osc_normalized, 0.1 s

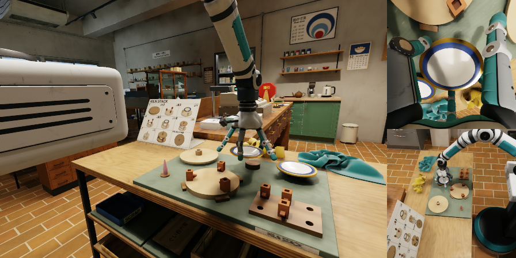R 667 -91 93, 0 0 -100, 100 0 0, 111, tips 0 -66 146, 96 -32 142, 37 50 146, -36 50 147, -99 -32 140. Base. Camera 40 -279 325, 81 54 -22, 55 -84 -4

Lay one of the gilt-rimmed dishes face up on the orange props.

[-0.068, 0.031, 0.011, -0.001, 0.009, 0.000, -0.21, 0.000, 0.000, 0.000, 0.000, 0.000, 0.000, 0.000, 0.000, 0.000, 0.000, 0.000, 0.000, 0.000, 0.000, 0.000, 0.000, 0.000, 0.000]
